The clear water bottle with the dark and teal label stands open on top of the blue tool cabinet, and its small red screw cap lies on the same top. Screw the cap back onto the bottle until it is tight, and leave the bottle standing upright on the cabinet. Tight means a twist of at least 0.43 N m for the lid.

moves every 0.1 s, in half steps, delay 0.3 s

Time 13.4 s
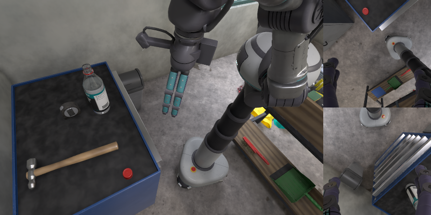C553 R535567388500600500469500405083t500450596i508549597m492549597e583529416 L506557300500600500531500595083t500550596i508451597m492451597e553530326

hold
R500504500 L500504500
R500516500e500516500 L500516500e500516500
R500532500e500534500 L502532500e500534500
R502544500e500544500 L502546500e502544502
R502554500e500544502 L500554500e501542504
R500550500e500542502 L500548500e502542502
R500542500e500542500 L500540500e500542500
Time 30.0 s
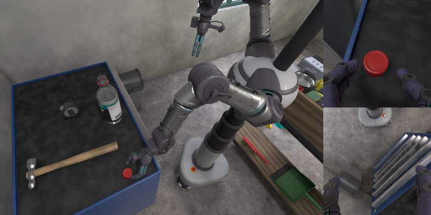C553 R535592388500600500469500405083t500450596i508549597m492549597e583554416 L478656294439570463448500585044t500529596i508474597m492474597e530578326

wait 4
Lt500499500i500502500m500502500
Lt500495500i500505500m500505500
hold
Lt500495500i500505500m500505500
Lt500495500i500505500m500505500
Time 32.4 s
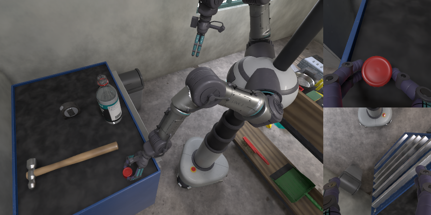C553 R535592388500600500469500405083t500450596i508549597m492549597e583554416 L475657293439570463448500585030t500521596i508480597m492480597e528581325

L497434554500522498500
L496432562500524498500
L496430566500524498500
L496430566500524498500
L496430566500526500500
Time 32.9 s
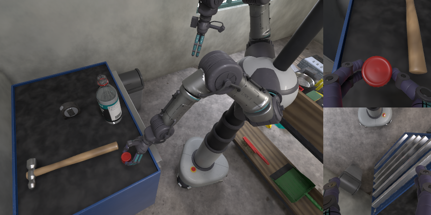C553 R535592388500600500469500405083t500450596i508549597m492549597e583554416 L475644301435570470459500591030t500521596i508480597m492480597e535570328

L496430566500526500500
L496428564500526498500
L496428564500526498500
L496430566500526498500
L494430566500524498500
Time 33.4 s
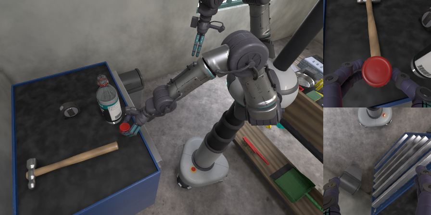C553 R535592388500600500469500405083t500450596i508549597m492549597e583554416 L474625319431571486480500598030t500521596i508480597m492480597e546560332

L494430566500524500500
L496432564500526500500
L497438558502524498500
L496446550502520498500
L497462536500514500500
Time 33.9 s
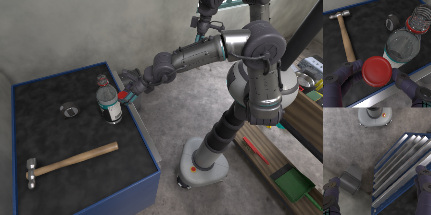C553 R535592388500600500469500405083t500450596i508549597m492549597e583554416 L472605339430572504506501600030t500521596i508480597m492480597e554555334

L499476522500508500500
L499488510e497502494
hold
L500500500
hold
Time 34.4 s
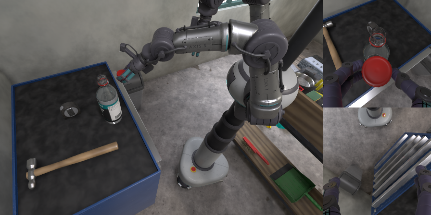C553 R535592388500600500469500405083t500450596i508549597m492549597e583554416 L471594349432572513520500598030t500521596i508480597m492480597e555554335

hold
hold
L490500501
L477500505
L461500507
L446498509
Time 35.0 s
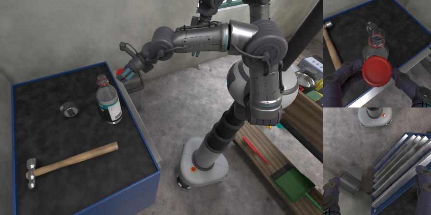C553 R535592388500600500469500405083t500450596i508549597m492549597e583554416 L471594349432572514519500598030t500521596i508480597m492480597e554555334

L442500511
L444500511
L457504509
L471510504
L486510502
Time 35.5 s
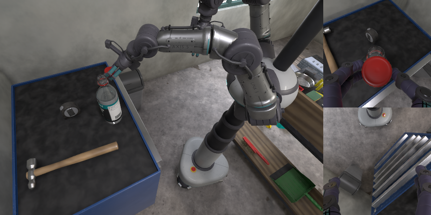C553 R535592388500600500469500405083t500450596i508549597m492549597e583554416 L462594351432573513519500598030t500521596i508480597m492480597e544562336

L496508501
L500504500
hold
hold
L500502500
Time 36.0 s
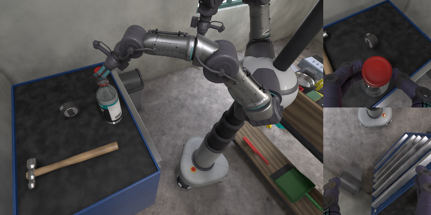C553 R535592388500600500469500405083t500450596i508549597m492549597e583554416 L453596352432572513519500598030t500521596i508480597m492480597e537569337

hold
L500506500
L502508500
L502510500
L502510500
hold
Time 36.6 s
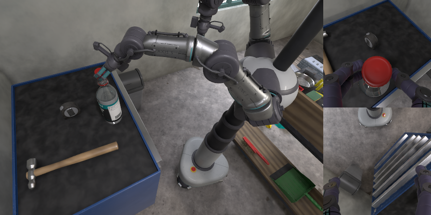C553 R535592388500600500469500405083t500450596i508549597m492549597e583554416 L453597352432572513519500598030t500521596i508480597m492480597e537569337

hold
hold
L500500500
L500496498
L498496498
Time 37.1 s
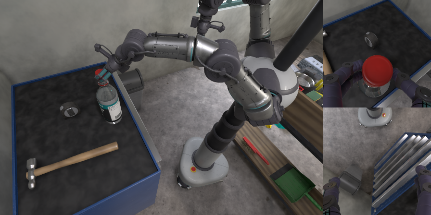C553 R535592388500600500469500405083t500450596i508549597m492549597e583554416 L453598352432572513519500598030t500521596i508480597m492479597e537569337

L500494498t500493499m500507498
hold
hold
hold
hold
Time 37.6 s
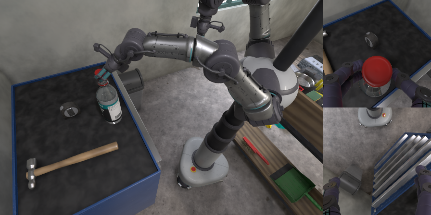C553 R535592388500600500469500405083t500450596i508549597m492549597e583554416 L453598352432572513519500598030t500521596i508480597m492479597e537569337

L498500500
L498502500
L500506500
L502508500
L502508500
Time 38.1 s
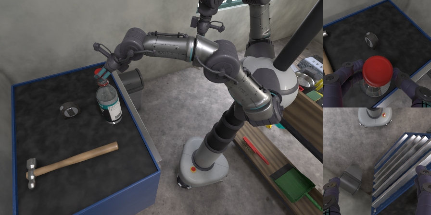C553 R535592388500600500469500405083t500450596i508549597m492549597e583554416 L453597352432572513519500598030t500521596i508480597m492480596e537569337

hold
hold
hold
L500504500
L500508500
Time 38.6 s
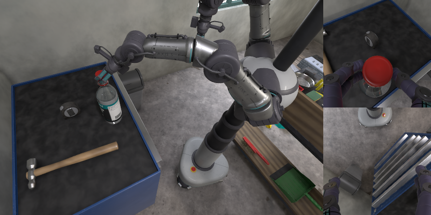C553 R535592388500600500469500405083t500450596i508549597m492549597e583554416 L453599352432572513519500598030t500521596i508480597m492480596e537569337

L500508500
L500508500
L500506500
L502504500
hold
L500500500
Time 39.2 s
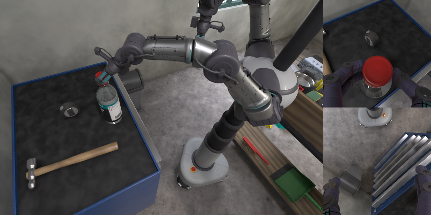C553 R535592388500600500469500405083t500450596i508549597m492549597e583554416 L453601352432572513519500598030t500521596i508480597m492480596e537569337

hold
hold
Lt500494499i500504499m500504500
Lt500498500i500501500m500501500
Lt500501500i500499500m500499500
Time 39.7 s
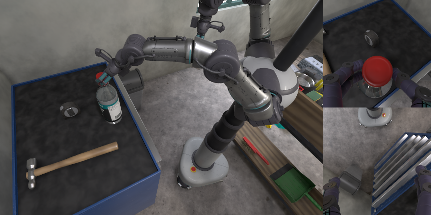C553 R535592388500600500469500405083t500450596i508549597m492549597e583554416 L453602352432572514519500598030t500521596i508480597m492480596e537569337

hold
Lt500501500i500499500m500499500
Lt500501500i500499500m500499500
Lt500503500i500497500m500497500
Lt500507500i500493500m500493500
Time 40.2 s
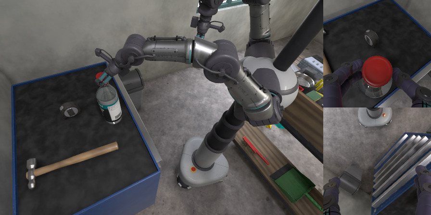C553 R535592388500600500469500405083t500450596i508549597m492549597e583554416 L453602352432572514519500598032t500522596i508479597m492479596e537569337

Lt500509500i500490500m500490500
Lt500511500i500488500m500488500
Lt500511500i500488500m500488500
Lt500512500i500488500m500488500
Lt500512500i500488500m500488500
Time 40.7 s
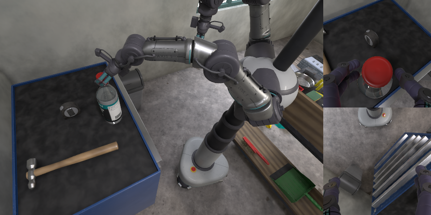C553 R535592388500600500469500405083t500450596i508549597m492549597e583554416 L453602352432572513519500598040t500527596i508475597m492475597e537569337

Lt500512500i500488500m500488500
Lm500492500
Lt500504499
hold
hold
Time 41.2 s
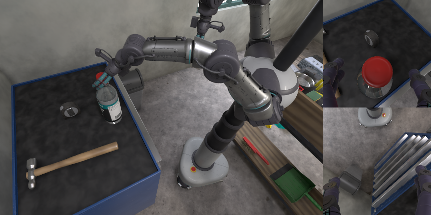C553 R535592388500600500469500405083t500450596i508549597m492549597e583554416 L453602352432572513519500598080t500546597i508455597m492455597e537569337

hold
hold
hold
L506500499501500504500
L512504498503500510500
L523508497504500519500
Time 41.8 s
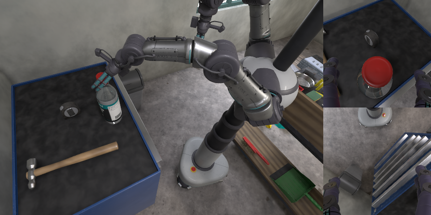C553 R535592388500600500469500405083t500450596i508549597m492549597e583554416 L453602352432572513519500598083t500550596i508451597m492451597e537569337

L531514494503500525500
L533524492504500529500
L531532494506500531500
L523542495508500533500
L517548496508500535500
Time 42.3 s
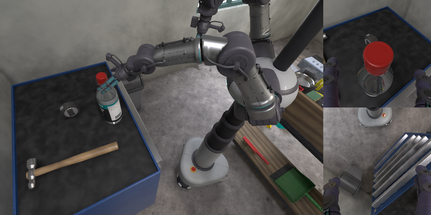C553 R535592388500600500469500405083t500450596i508549597m492549597e583554416 L457604351424563515519500598083t500550596i508451597m492451597e543563335

L514550498506500535500
L514550500506500535500
L512550500508502535500
L512550498508500535500e457548507
L510548497506500533500e458552513
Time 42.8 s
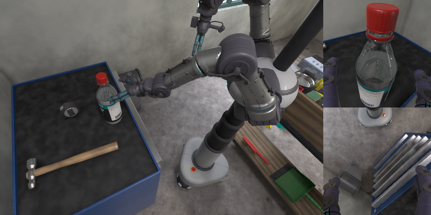C553 R535592388500600500469500405083t500450596i508549597m492549597e583554416 L463614350409537518519500598083t500550596i508451597m492451597e543562332

L510542499506500529500e462554511
L508530497505500521500
L506520499502500514500
L504510501501500508500
L502502500
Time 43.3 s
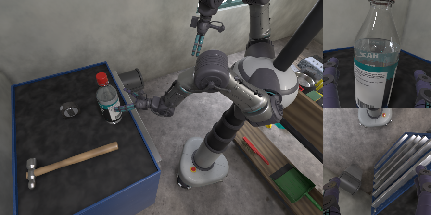C553 R535592388500600500469500405083t500450596i508549597m492549597e583554416 L466628350402505520520500598083t500550596i508451597m492451597e532575333

hold
hold
L494500501
L483500504
L469498506
L459498509
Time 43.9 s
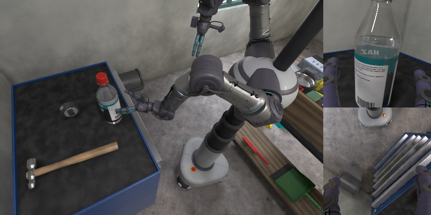C553 R535592388500600500469500405083t500450596i508549597m492549597e583554416 L467629349402500520520500598083t500550596i508451597m492451597e530579333

L455500508
L457500509
L463500507
L469500506
L479498505
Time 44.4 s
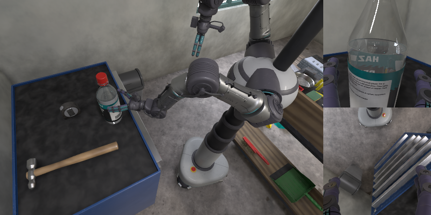C553 R535592388500600500469500405083t500450596i508549597m492549597e583554416 L458630351402500520520500598083t500550596i508451597m492451597e528582334

L488498502
hold
hold
Li500501499
hold
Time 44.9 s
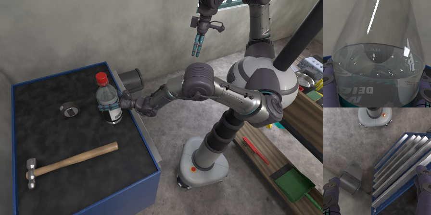C553 R535592388500600500469500405083t500450596i508549597m492549597e583554416 L451629353402500520520500598083t500550596i508450597m492451597e527586335

Lt500498500m500502500
Lt500495500i500499500m500505500
Lt500495500
Lt500495500m500504500
Lt500496500m500504500
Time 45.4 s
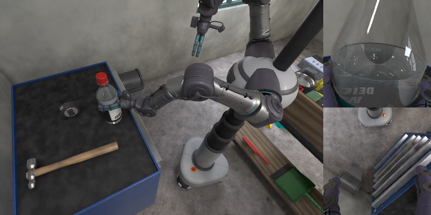C553 R535592388500600500469500405083t500450596i508549597m492549597e583554416 L451630353402500520520500598083t500548596i508451596m492453597e527586335

Lt500497500m500504500
Lt500497500m500504500
Lm500499500
Lt500498500
Lt500493502i500507503m500507501
Lt500475500i500523505m500523501
Lt500459492i500537503m500536497
Lt500456488i500537500m500536495
Lt500456486i500532499m500536494
Li500528499m500536493
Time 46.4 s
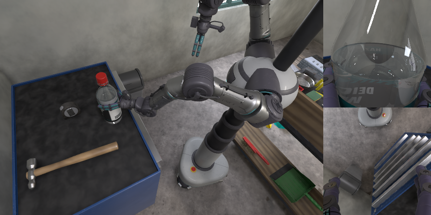C553 R535592388500600500469500405083t500450596i508549597m492549597e583554416 L451630353402500520520500598072t500540597i508453598m492459597e527586335

Lt500459487
Lm500537493
R500500498500494500500 L500498500
R500500498500462500500 L500494500
R500500500500428500500 L502490500
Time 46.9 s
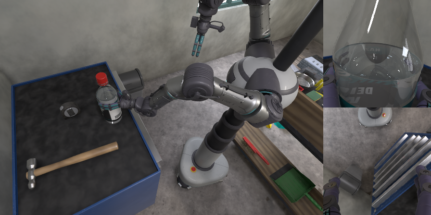C553 R535592388500600500469500405083t500450596i508549597m492549597e583554416 L451630353402500520520500598061t500535597i508462599m492463597e527586335

R502498502500412500500 L506480501
R504498501500408500500 L512470502500502500500
R502500500500408500500 L523460507500508500500
R502500500500408500500 L535456512500512500500
R502498500500408500500 L550460520500518500500e525454495
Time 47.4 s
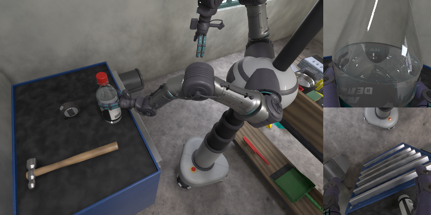C553 R535593388500600500504500400083t500450596i508549597m492549597e581556419 L451629353402500520520500598062t500535597i508462599m492462597e527585334

R502498500500408500500 L561470526500524500500e525458495
R502500500500408500500 L569484527500528500500
R502500498500414502500 L575494530500530500500
R498500498500440502500 L579504530500534500500
R495500495500470500500 L579510530500536500500
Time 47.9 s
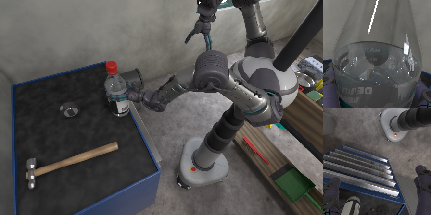C553 R535592388500600500583500444083t500450596i508549597m492549597e577559424 L462619357405500533533500595062t500535597i508462599m492462597e533574333

R491502493500478500500 L579512530500536500500
R485506488500474500500 L579512530500534500500
R481506488500470500500 L579516532500534500500e499502506
R481504488500468500500 L579520532500534500500e495508511
R481504488500468500500 L579526532500534500500e490516515
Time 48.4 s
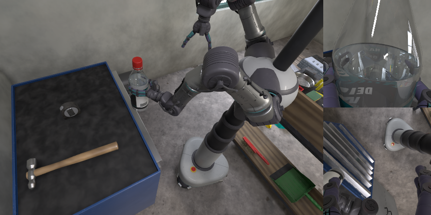C553 R534593387500600500599500490083t500450596i508549597m492549597e573561425 L482621365419500559559500581062t500535597i508462599m492462597e536569329

R480504485500468500500 L579532530500534500500
R480502485500466500500 L577540530500532500500
R479500487500466502500 L575542530500530500500i500526500m500538493
R481500488500468502500 L563538526500524500500
R482502486500468500500 L552532521500520500500
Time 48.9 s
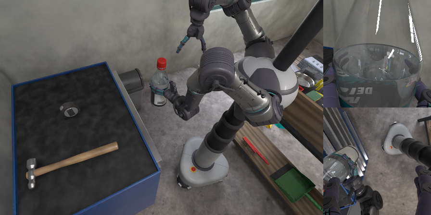C553 R528594384500600500598500519083t500450596i508549597m492549597e568565420 L503627374441500581581500559062t500535597i508462599m492462597e534572332

R482506486500468500500 L536522515500514500500
R481510488500470500500 L523512509500508500500
R487508492500478500500
R493506495500486500500 L504500501498502500500
Re492510497
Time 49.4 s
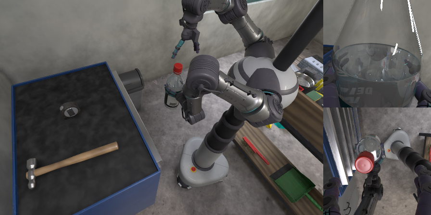C553 R523595380500600500588500548083t500450596i508549597m492549597e564569413 L519637380459500591591499541062t500535597i508461599m492462597e529582337

R500500498
hold
hold
hold
hold
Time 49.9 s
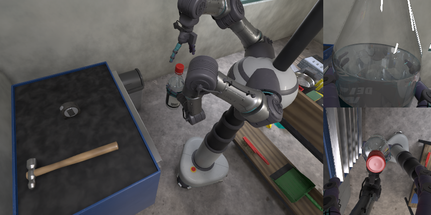C553 R520596379500600500582500558083t500450596i508549597m492549597e562572410 L520638381460500592592500540062t500535597i508461599m492462597e529583338

hold
R502498500
hold
hold
hold
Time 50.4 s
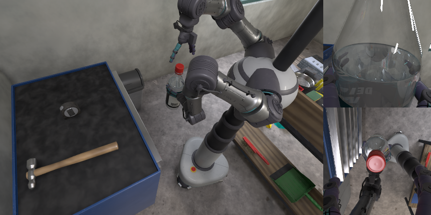C553 R520596379500600500582500557083t500450596i508549597m492549597e562572410 L520638381460500592592500540062t500535597i508461599m492462597e529582338

R502506500t500503500i500497500m500497500
R500514500500498500500t500507500i500493500m500493500
R500524500t500510500i500490500m500490500
R500534500t500511500i500489500m500489500
R500536500t500509500i500489500m500489500
R500534500500500498500t500507500i500490500m500490500
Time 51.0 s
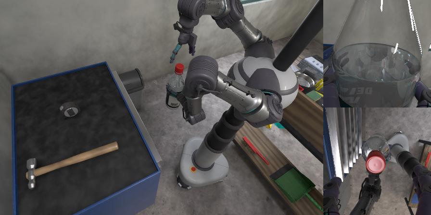C553 R521597379500600500582500558083t500452596i508547597m492547597e562572411 L520638381460500592592500540062t500535597i508461599m492462597e529582338

R500530500t500506500i500496500m500496500
R500524500t500505500i500496500m500496500
R502518500t500506500i500492499m500492499 Li500525500m500539493
R502512500t500496500i500499500m500499500
Rt500498500i500500499m500500499
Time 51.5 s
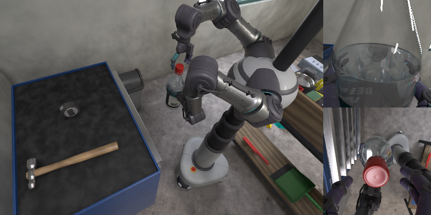C553 R520606379501600500581499558055t500465596i508532597m492532597e561574415 L520638381460500592592500540062t500535597i508461599m492462597e529582338

Rt500501499i500502500m500502500
Ri500501500m500501500
hold
Rt500501500i500498500m500498500
Rt500504500i500495500m500495500
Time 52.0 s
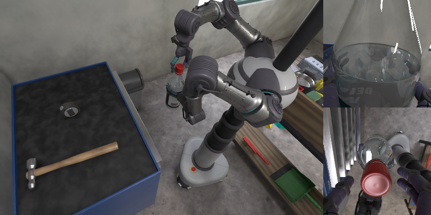C553 R520610379501600500581499558050t500467596i508529597m492529597e560575416 L520638381460500592592500540062t500535597i508461599m492462597e529582338

R501500496t500505500
Rt500505500i500495500m500495500
Rt500505500i500495500m500495500
R502498500t500505500i500495500m500495500
Rt500505500i500495500m500495500
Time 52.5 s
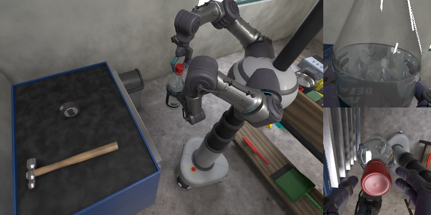C553 R520610379501600500581499558044t500472596i508527597m492527597e560575416 L520638381460500592592500540062t500535597i508461599m492462597e529582338

Rt500505500i500495500m500495500
Rt500499500i500495500m500495500
Rt500507499i500495499m500495499
Rt500523490i500483494m500483494
R500500500500504500500t500535478i500474487m500474487
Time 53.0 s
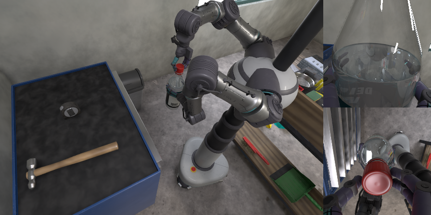C553 R520609378501600500581499558031t500478596i508520597m492520597e560575416 L520638381460500592592500540062t500535597i508461599m492462597e529582338

R500500500500526500500t500536474i500470484m500471484
R502498500500550500500t500536475i500470484m500470484
R502498498502578500500i500469484 Li500524500m500540492
R500500498502598500500
R500500500502608502500e504490497
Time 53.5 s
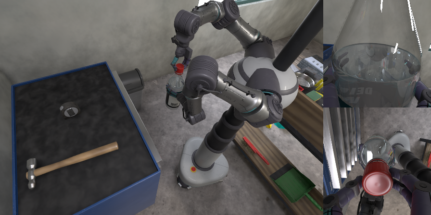C553 R520610378501600500583499555026t500481595i508518596m492518596e560575415 L520638381460500592592500540062t500535597i508461598m492462597e529582338

R500498500500610502500
R500498500500610500500
R500500500500610500500
R500500500502610500500
R502498500502608500500
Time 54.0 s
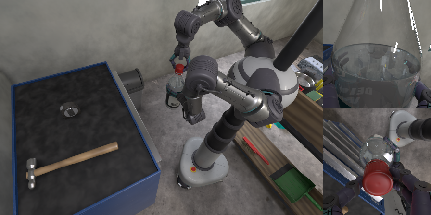C553 R520610378501600500595499469026t500481595i508518596m492518596e562572414 L520638381460500592592500540062t500535597i508461598m492462597e529582338

R502498502500608500500
R500500502500610500500
R500500500500610500500
R502498500502610500500e507494489
R502498500502610500500 L502496500
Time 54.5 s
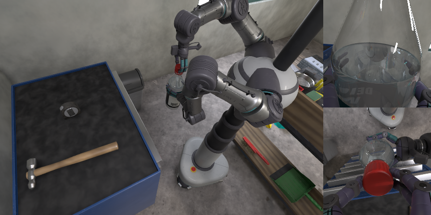C553 R520610378501600500534500406026t500481595i508518596m492518596e565568411 L520638381460500592592499540062t500535597i508461598m492462597e529582338

R502500502500610500500
R502500502500610500500
R502500500502608500500 L502498500500500502500
R502500500502608500500e505496489
R502500500500610500500e500500500
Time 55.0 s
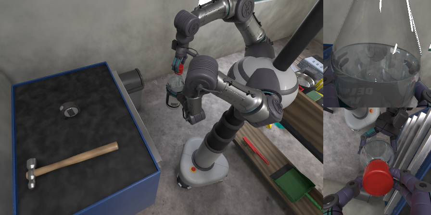C553 R520610378501600500439501421026t500481595i508518596m492518596e567566407 L520637381460500592592499540062t500535597i508461598m492462597e529582338

R502498500500610500500e500500502
R502498500500604500500e500500500
R502500500500580500500
R504500502500556500500e502498502
R506498503500542500500
